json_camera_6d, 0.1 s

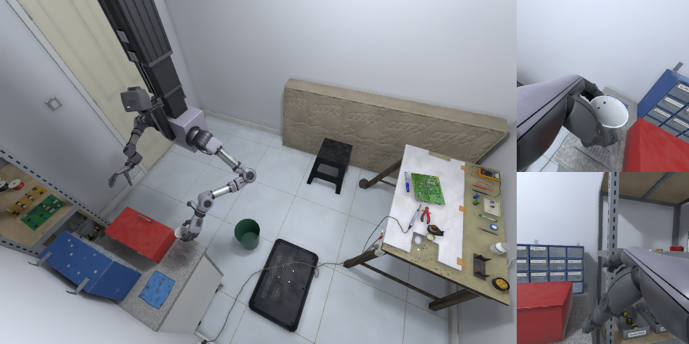R -950 90 1553, 8 100 -4, -72 4 -69, 96, tips 15 -12 123, 26 105 124, 5 106 125, -16 106 122, -40 102 103. L -429 347 1271, -76 52 39, -22 -77 59, 55, tips 15 -11 125, 24 -82 126, 5 -81 126, -13 -76 122, -34 -76 110. Base. Camera 1419, -7 -60 -80
{"right": {"position": [-0.950, 0.090, 1.553], "rotation": [0.684, -0.083, -0.725, -0.725, 0.035, -0.688], "gripper": 0.096, "thumb": [0.015, -0.012, 0.123], "index": [0.026, 0.105, 0.124], "middle": [0.005, 0.106, 0.125], "ring": [-0.016, 0.106, 0.122], "little": [-0.040, 0.102, 0.103]}, "left": {"position": [-0.429, 0.347, 1.271], "rotation": [-0.615, -0.360, -0.701, -0.224, -0.773, 0.594], "gripper": 0.055, "thumb": [0.015, -0.011, 0.125], "index": [0.024, -0.082, 0.126], "middle": [0.005, -0.081, 0.126], "ring": [-0.013, -0.076, 0.122], "little": [-0.034, -0.076, 0.110]}, "base": [0.000, 0.000, 0.000]}

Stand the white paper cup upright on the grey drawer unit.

{"right": {"position": [-0.949, 0.090, 1.553], "rotation": [0.684, -0.082, -0.725, -0.725, 0.035, -0.688], "gripper": 0.096, "thumb": [0.015, -0.012, 0.123], "index": [0.026, 0.105, 0.124], "middle": [0.005, 0.106, 0.125], "ring": [-0.016, 0.106, 0.122], "little": [-0.040, 0.102, 0.103]}, "left": {"position": [-0.428, 0.347, 1.271], "rotation": [-0.615, -0.360, -0.701, -0.224, -0.773, 0.594], "gripper": 0.040, "thumb": [0.015, -0.014, 0.125], "index": [0.024, -0.080, 0.126], "middle": [0.005, -0.079, 0.125], "ring": [-0.014, -0.076, 0.122], "little": [-0.035, -0.077, 0.110]}, "base": [0.012, -0.043, -0.055]}
